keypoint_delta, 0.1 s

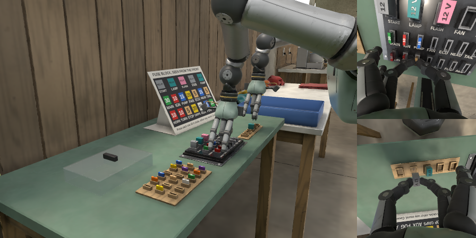R 340 293 1191, -6 99 -10, -52 -12 -85, 9, tips 0 -15 144, 23 86 141, 0 12 146, -23 87 141. L 160 328 905, -7 99 -11, 47 13 87, 0, tips 0 7 144, 23 -78 145, 0 -8 146, -23 -77 145. Base. Camera 373, 0 26 97, 100 1 0

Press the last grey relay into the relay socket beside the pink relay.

R499497499495500493504502508t500523489i500495503m500469481r500498501 L500503499503501504498500496t500489495i500499500m500518491r500499500 B500500500
